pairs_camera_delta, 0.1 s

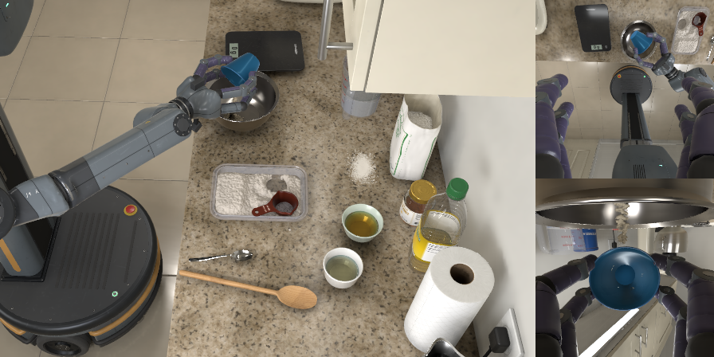R -71 -249 1492, 65 -51 57, -75 -53 39, 68, tips 22 -45 176, 22 43 175, -22 38 175, -22 -39 176. L -126 -548 1235, -2 61 79, -2 79 -61, 151, tips 22 88 176, 22 -88 176, -22 -88 176, -22 88 176. Camera 2087, 2 -61 -79

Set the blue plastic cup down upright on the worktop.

R: position x=-1 y=+1 z=-1 rotation rx=+1.3 ry=+1.0 rz=-0.7 grip=-15 thumb thumb_x=+0 thumb_y=+6 thumb_z=+0 index index_x=+1 index_y=-10 index_z=-2 middle middle_x=+1 middle_y=-10 middle_z=-2 ring ring_x=+1 ring_y=+10 ring_z=-2 | L: position x=+0 y=+0 z=+0
